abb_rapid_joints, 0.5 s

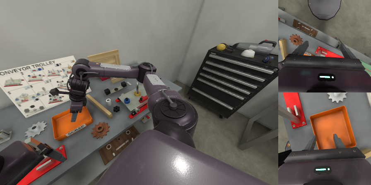R joints 78 55 -69 101 -73 1 -101, 551 -167 97, 28 41 -87, 82 -57 0, 60. L joints 144 22 -103 123 -67 46 -165, 320 29 222, 0 0 -100, 0 100 0, 110. Torso joints 669. Camera 93 -75 537, 34 -65 -68, -89 -46 0
T_ROB_R: MoveAbsJ [77.5,55.5,-68.8,101.4,-72.6,1.1,-101.3], vmax, fine, tool0;
T_ROB_R: g_MoveTo 59.6;
T_ROB_L: MoveAbsJ [143.8,22.4,-102.7,123.5,-67.3,45.5,-165.1], vmax, fine, tool0;
T_ROB_L: g_MoveTo 110.0;
Set_torso [669.4];

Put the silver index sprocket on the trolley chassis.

T_ROB_R: MoveAbsJ [82.3,38.1,-73.5,80.3,-70.3,-4.1,-98.7], vmax, fine, tool0;
T_ROB_L: MoveAbsJ [143.8,22.4,-102.8,123.5,-67.3,45.6,-165.2], vmax, fine, tool0;
